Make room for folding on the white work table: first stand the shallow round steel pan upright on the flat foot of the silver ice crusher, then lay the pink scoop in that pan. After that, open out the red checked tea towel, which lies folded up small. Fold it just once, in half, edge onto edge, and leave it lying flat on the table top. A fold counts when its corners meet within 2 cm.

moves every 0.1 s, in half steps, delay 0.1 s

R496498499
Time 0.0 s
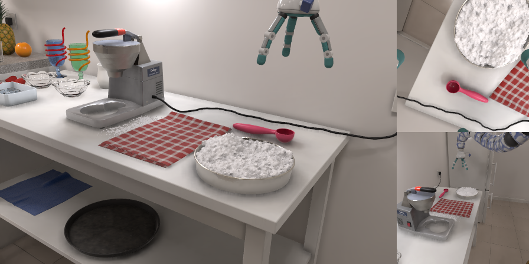C521 R554534457500600500417500556142t500418647i571541647m429541647e497472426

R496492499
R496478499e501482502
R497460499e501464502
R497450499e501452502
R497452499e501452504
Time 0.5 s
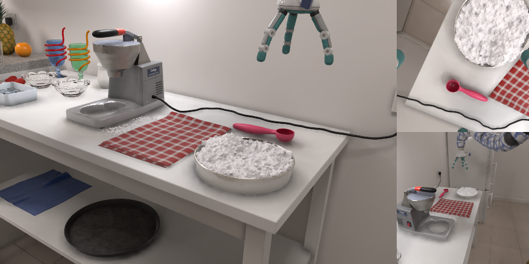C521 R554530457500600500417500556142t500418647i571541647m429541647e497467426

R496466499e502466506
hold
hold
hold
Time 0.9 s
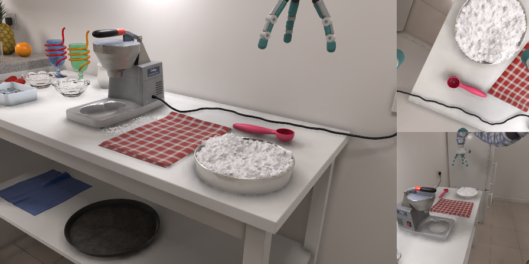C521 R554526457500600500417500556142t500418647i571541647m429541647e497463427

R492504494502508499500t500502500i498499500m502499500
R484512491504514499500t500512500i490494500m510494500e498520469
R478522484504522501500i490494500m510494500e495530455
R473526482506526500500t500510499i491495499m509495499e492532448
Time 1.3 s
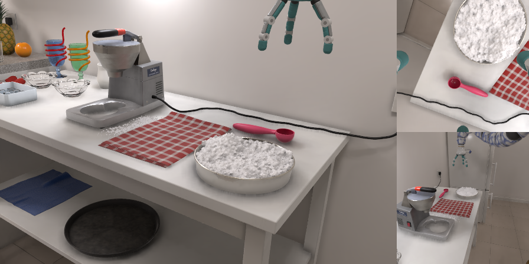C521 R553528456500600501421499561127t500428647i562536647m438536647e496465423

R473526484506528500500t500506499i491495499m509495499e490528453
R473526482506528500500t500505500i490495500m510495500
R473528482507528502500t500505500i489494500m511494500
R472528480507528502500t500507500i489494500m511494500
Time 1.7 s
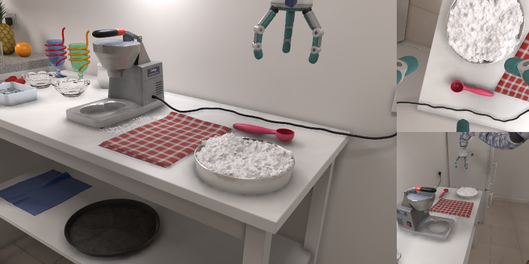C521 R549532453500600504431497573105t500436646i551529647m449529647e494470414

R473528484509528501500t500508500i490494500m510494500
R473526484508528499500t500509500i490494500m510494500
R473528482506528500500t500509500i490494500m510494500
R472528480506528500500t500509500i490494500m510494500
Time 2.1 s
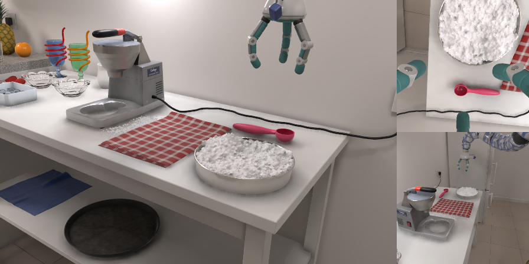C521 R544538451501600508445494584075t500448646i537521647m463521647e491473407

R472528480507528502500t500508500i490494500m510494500
R474526481507528502500t500512500i490494500m510494500
R473526484506528500500t500512500i490494500m510494500
R473528482506528500500t500512500i491495500m509495500
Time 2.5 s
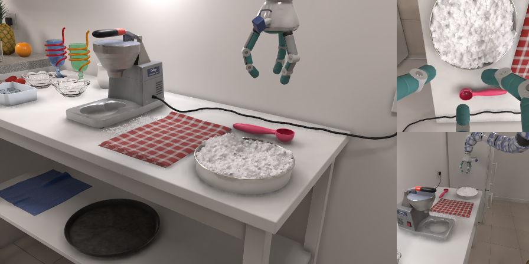C521 R541543448503599511459491591048t500462647i525514647m475514647e487477400

R473528482508528499500t500512500i495497500m505497500
R474528479509528501500t500512500i497498500m503498500
R473528482509528501500t500503499i495497498m505497498
R473528482506528500500t500511495i482490491m518490491e473546465
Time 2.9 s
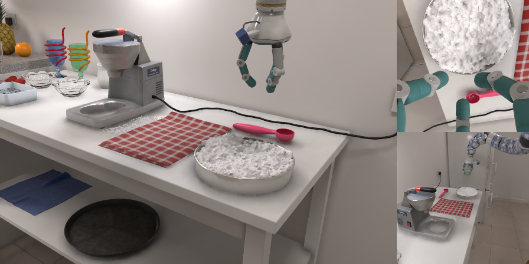C521 R537547445504599514473487595033t500473646i520511646m480512646e483481393

R471528485506528500500t500504499i495497498m504497498e471550470
R473528482506528500500t500512497i489494495m510494495
R475528483506528500500t500498503i510506505m490505505
R473528484507526502500
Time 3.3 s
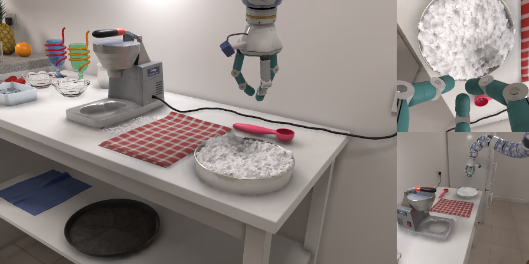C521 R533552443507598517488484598012t500482644i510506642m489506642e478488388

R473526484507528502500
R472528480507528502500i504502501
R472530480506528500500m499501500
R472530480506528500500
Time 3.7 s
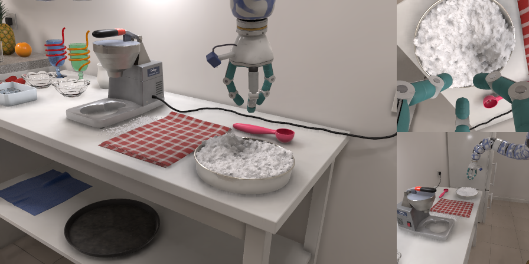C521 R529558439509598519506481598030t500477647i520511646m480511647e473491383

R473528482508528499500
R473526484508528499500
R473528484506528500500
R473530482506528500500
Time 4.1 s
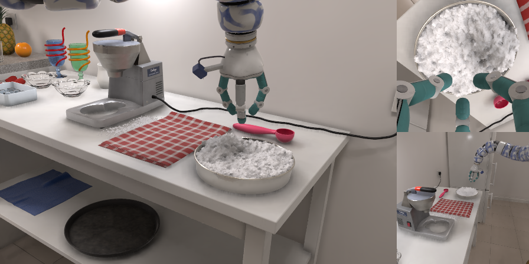C521 R525563437513597521521477595030t500477647i520511646m480511646e467495378

R473530482506528500500
R475528483506528500500
R475526483506528500500
R473528482507528502500
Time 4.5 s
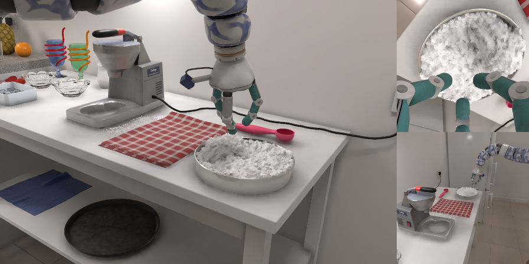C521 R521568434516596522536474590030t500477647i520511646m480511646e461499374

R471530483506528500500
R471530483506528500500
R474528486508528499500
R476526485508526499500
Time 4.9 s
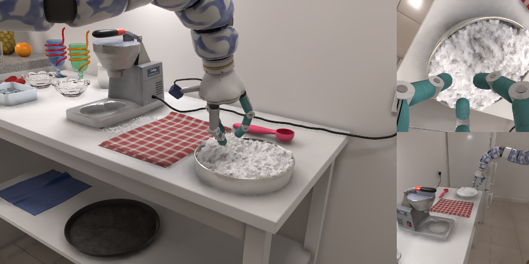C521 R517573431520595523550470582030t500477647i520511646m480511646e455502371

R473528484506528500500
R471530483506528500500e462516481
R471530483506528500500
R473528484506528500500
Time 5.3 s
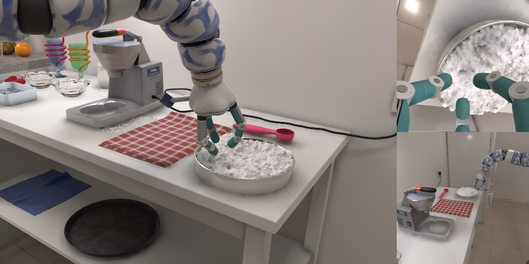C521 R514577429523595523560468573030t500477647i520511646m480511646e448505368

R478526484506526500500
R480522486504522501500
R484516491504514501500
hold
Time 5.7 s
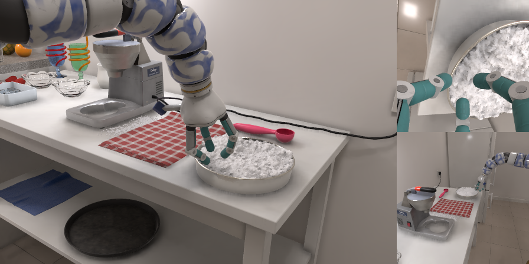C521 R511581426525594522569466564030t500477647i520511646m480511646e443508367

hold
R498498501
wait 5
R496498501
hold
hold
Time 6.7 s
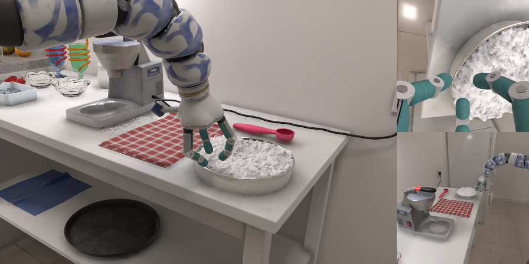C521 R510581426525594523570466563030t500477647i520511646m480511646e443509366

hold
R495516510
R494534519
R493548522500502500500
R493548517
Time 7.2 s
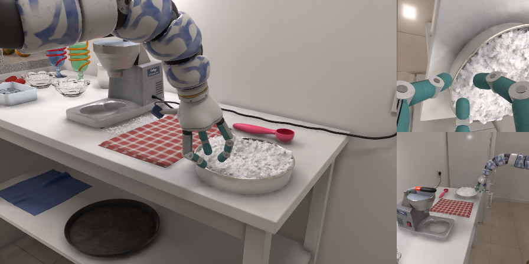C521 R510585428525594523570466563030t500477647i520511646m480511646e442511368

R494546513
R496542508
R499542503
R498538501
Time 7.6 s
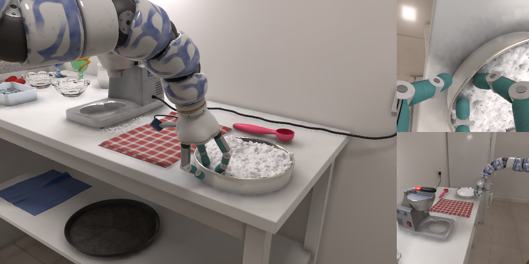C521 R509592430525594523571466562030t500477647i520511646m480511646e442515371

R497528499
hold
hold
R498502501
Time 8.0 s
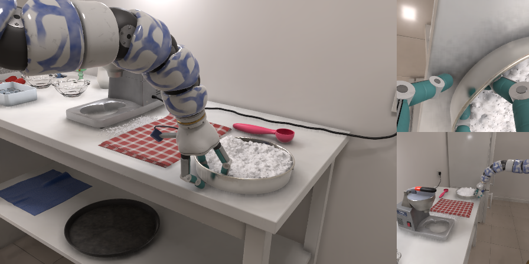C521 R509597430525594523571466562030t500478646i520513646m480512646e441517372

hold
Rt500498501i501498500
R498500501t500503501i497496500m503497500
R498496501
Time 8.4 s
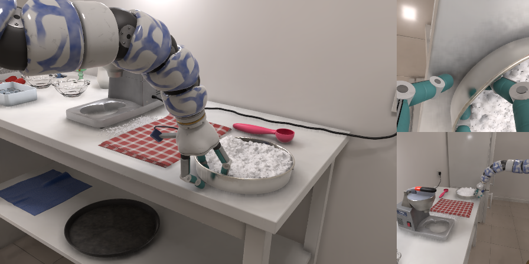C521 R509597430525594523571466562030t500479646i520513646m480512646e441517372

R498494501t500504500i496496500m504497500
Rt500505500i496496500m504497500
Rt500505500i496496500m504496500
Rt500505500i495496499m505496499
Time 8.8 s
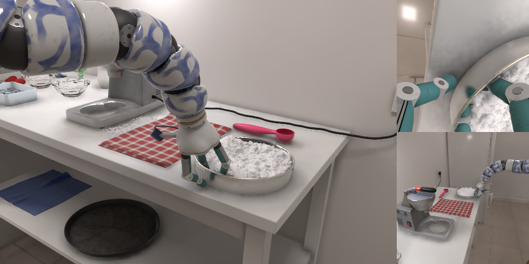C521 R509596430525594523571466562020t500484647i516511647m484510647e441517371

Rt500505500i494495499m505496499
Rt500505500m506496499
Rt500505500i495495499m505496499
Rt500501500i494495499m505495499
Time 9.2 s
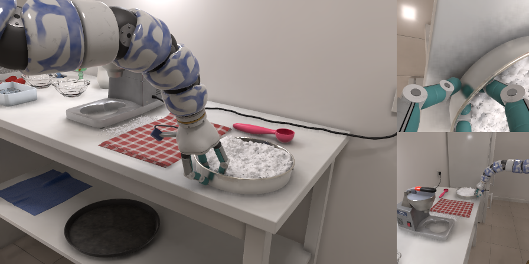C521 R509596430526594523571466562011t500490647i512509648m488509648e441517371

Rt500499500m505495499
Ri494494499m506495499
Ri493494498m506494498
Ri493493498m506494498
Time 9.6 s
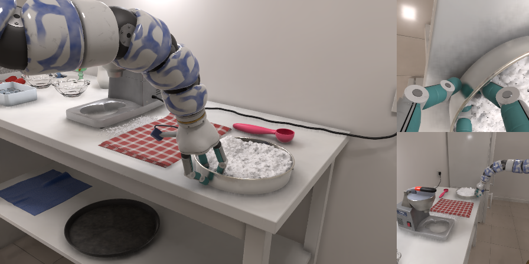C521 R509596430526594523571466562007t500489647i508507649m491507648e441517371

Ri493493498m507494498
Ri493493498
Rm507494498
Rt500513493i483487487m516489488
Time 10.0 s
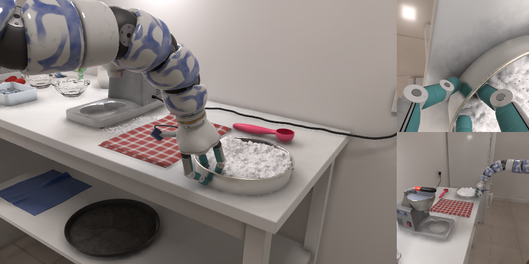C521 R509596430526594523571466562003t500488647i505506650m494506649e441517371

Rt500525485i469479471m530480473
Rt500534475i459475454m539476456
hold
hold
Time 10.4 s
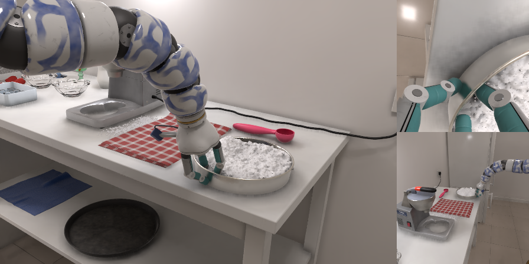C521 R509596430525594523571466562000t500491646i504504648m495504648e441517371

Ri461475456m538476458
R498496501m537477459
hold
hold
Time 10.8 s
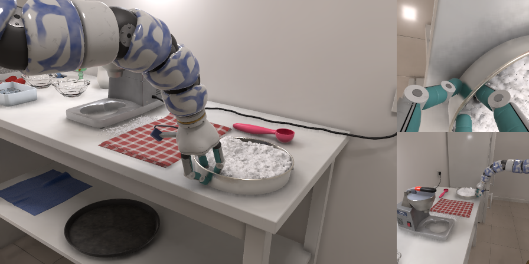C521 R509596430525594522571466562000t500491646i503504648m496504647e441517372

hold
hold
R498496501
R498494501
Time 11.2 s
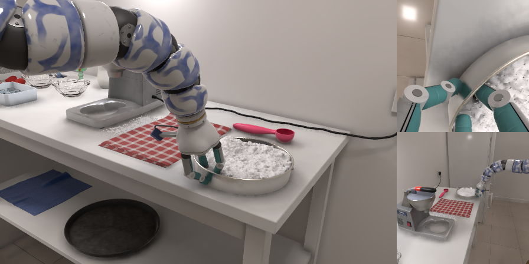C521 R509596430525594522571466562000t500491646i504504648m496504647e442517372

hold
hold
R496492501501500497500
R496490501502500495500
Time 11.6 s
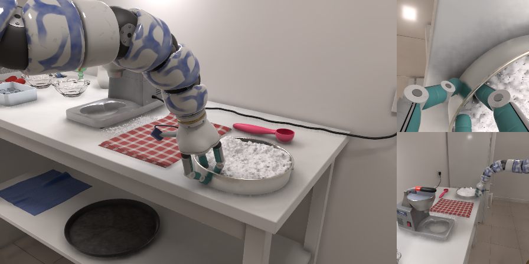C521 R509596430525594522571466562000t500490646i504504648m496503647e441517372

R496488501504500494500
R497488499504500494500
R497488499506500494500
R497488499506500492500
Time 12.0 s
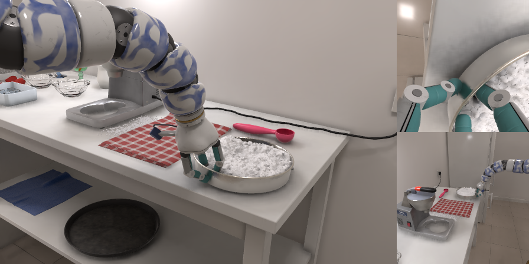C521 R509595430527593524570464561000t500490646i504504648m496503647e440517370

R496488499506498492500
R496486499506498492500
R497484497507500491500
R497480497507500491500
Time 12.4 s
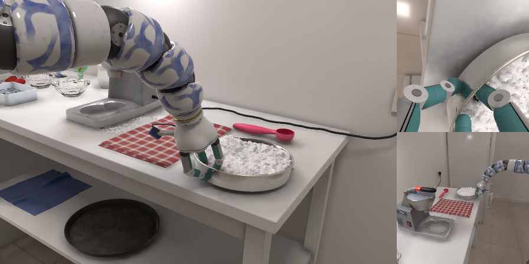C521 R509594430530592526569461561000t500490647i504504648m496503647e438516369

R497472499507500491500
R497464499507500491500
R496458501509500490500
R496450499
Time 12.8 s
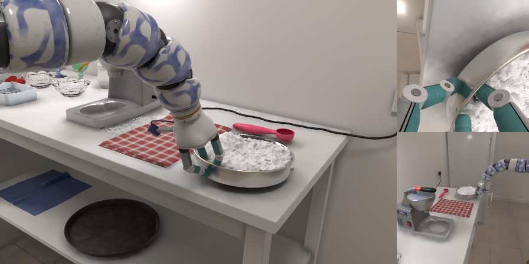C521 R509590430532591527568458560000t500489647i504503648m496503647e437514367

R494450502509500490500
R496452499
R495462498
R497472497506498494500
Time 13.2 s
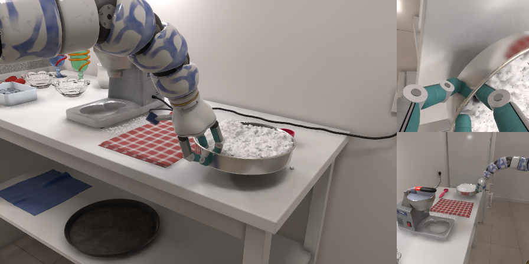C521 R509583430534589529567455559000t500489647i504503648m496503647e436511365

R498480501
hold
hold
hold
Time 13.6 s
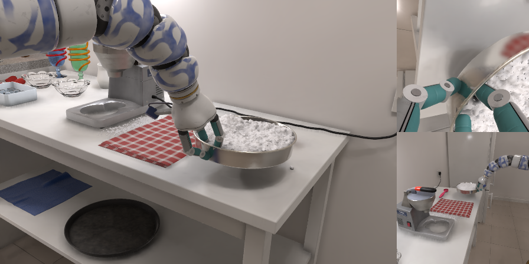C521 R509581430534589530567455559000t500489647i504503648m496503647e436511364

R496494499
hold
hold
hold
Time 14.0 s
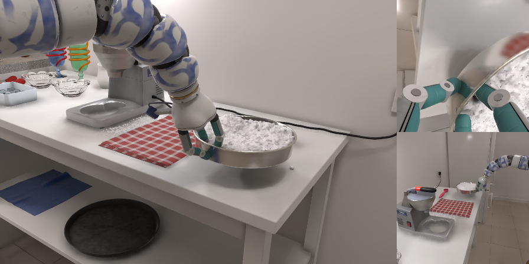C521 R509581430534589530567455559000t500489647i504503648m496503647e436511364

hold
hold
hold
hold
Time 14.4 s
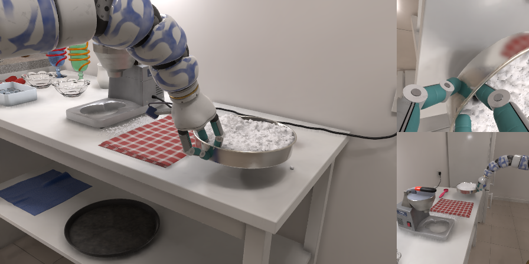C521 R509581430534589530567455559000t500489647i504503648m496503647e436511364

hold
hold
hold
hold
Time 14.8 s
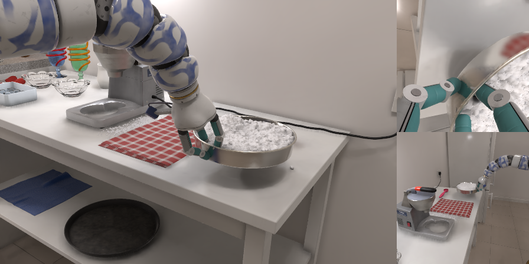C521 R509581430534589530567455559000t500489647i504503648m496503647e436511364

hold
hold
hold
hold
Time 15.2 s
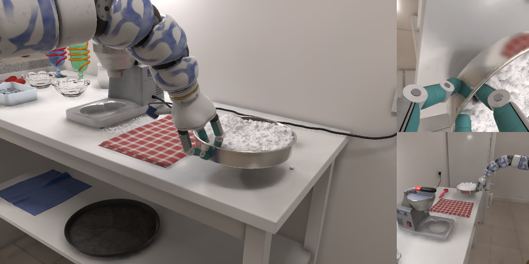C521 R509581430534589530567455559000t500489647i504503648m496503647e436511364

hold
hold
hold
hold
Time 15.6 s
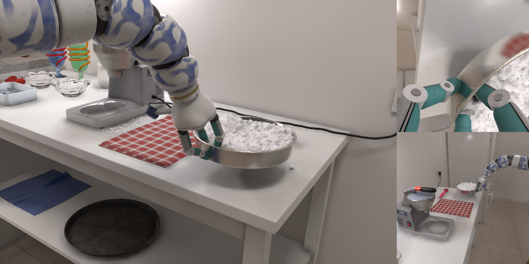C521 R509581430534589530567455559000t500489647i504503648m496503647e436511364

hold
hold
hold
hold
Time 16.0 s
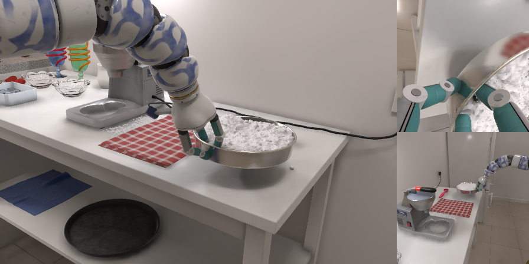C521 R509581430534589530567455559000t500489647i504503648m496503647e436511364

hold
hold
hold
hold
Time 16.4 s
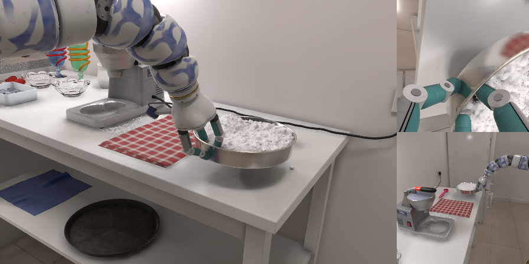C521 R509581430534589530567455559000t500489647i504503648m496503647e436511364

hold
hold
hold
hold
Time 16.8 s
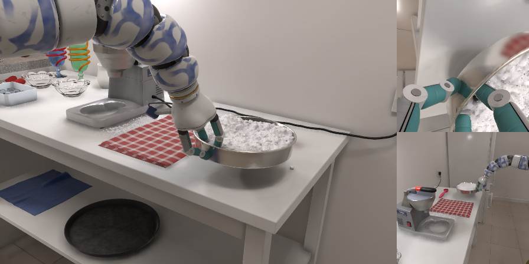C521 R509581430534589530567455559000t500489647i504503648m496503647e436511364

hold
hold
hold
hold
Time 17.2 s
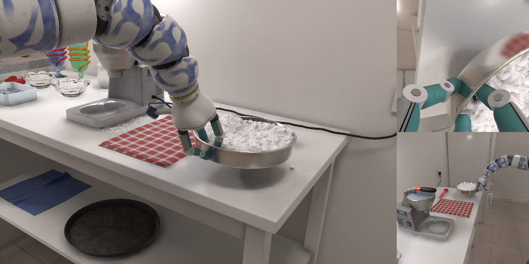C521 R509581430534589530567455559000t500489647i504503648m496503647e436511364

hold
hold
hold
hold
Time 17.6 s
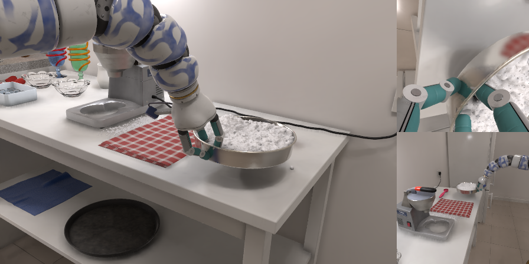C521 R509581430534589530567455559000t500489647i504503648m496503647e436511364

hold
hold
hold
hold
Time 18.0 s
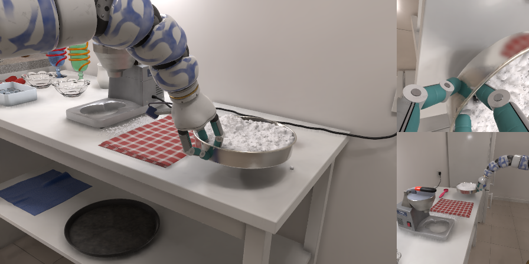C521 R509581430534589530567455559000t500489647i504503648m496503647e436511364

R491494505504498494500
R482492510506494494500
R470492519506490494500
R462494526506486494500e483496489
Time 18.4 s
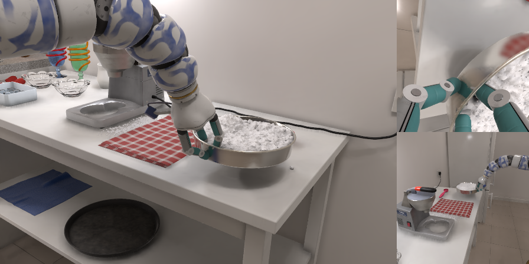C521 R508580431534589531566454560000t500489647i504503648m496503647e435510364

R450494534505482496500
R443494543505480496500
R435494550505476496500
R426494555507472495500
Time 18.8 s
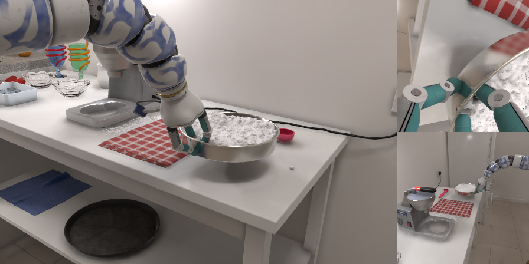C521 R500580437531589534559454566000t500489647i504503648m496503647e433510364

R419494560507468495500
R414494564507466495500
R411494567507464495500
R409494567508464497500
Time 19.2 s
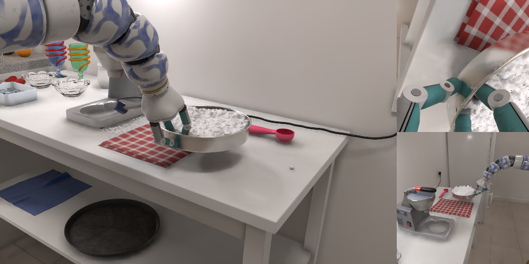C521 R488580447525589539547454575000t500489647i504503648m496503647e431510366

R409496567508464497500
R411496567508466497500e495500510
R411496567506466498500
R411494567506464498500
